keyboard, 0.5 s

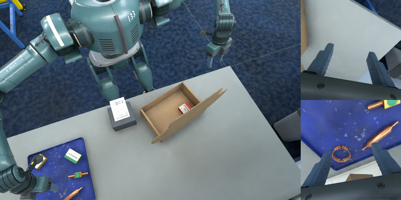R -430 775 -44, 2 98 -20, 100 -1 7, 73. L 314 698 528, 12 98 -17, 83 0 56, 60. Base. Camera 876, -1 91 42, 100 1 0

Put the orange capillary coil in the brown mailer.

R> a28 f3 s20 e2
